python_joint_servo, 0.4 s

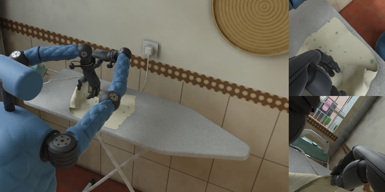R joints 108 6 -57 31 119 -77 -59, 715 -2 1007, 0 47 -88, 11 88 47, 0, tips 16 40 124, 24 52 125, 6 50 125, -13 47 121. L joints 124 -4 -91 58 110 -89 -25, 568 -53 950, 0 47 -88, -4 88 47, 46, tips 17 -15 123, 26 -77 125, 6 -78 124, -15 -77 121. Torso joints 176. Camera -645 -861 1930, 77 31 -56, 42 -91 7
right.servo_j([1.877, 0.112, -0.990, 0.540, 2.084, -1.347, -1.030])
right.gripper.move(0.000)
right.move_thumb(0.016, 0.040, 0.124)
right.move_index(0.024, 0.052, 0.125)
right.move_middle(0.006, 0.050, 0.125)
right.move_ring(-0.013, 0.047, 0.121)
left.servo_j([2.169, -0.072, -1.588, 1.013, 1.924, -1.561, -0.428])
left.gripper.move(0.046)
left.move_thumb(0.017, -0.015, 0.123)
left.move_index(0.026, -0.077, 0.125)
left.move_middle(0.006, -0.078, 0.124)
left.move_ring(-0.015, -0.077, 0.121)
torso.move(0.176)

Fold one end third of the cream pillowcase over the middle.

right.servo_j([1.875, 0.114, -0.990, 0.544, 2.084, -1.346, -1.028])
right.move_thumb(0.021, 0.072, 0.109)
right.move_index(0.022, 0.031, 0.116)
right.move_middle(0.006, 0.041, 0.120)
left.servo_j([2.170, -0.073, -1.587, 1.013, 1.925, -1.562, -0.427])
left.move_thumb(0.017, -0.015, 0.124)
left.move_index(0.026, -0.079, 0.124)
left.move_ring(-0.015, -0.078, 0.121)
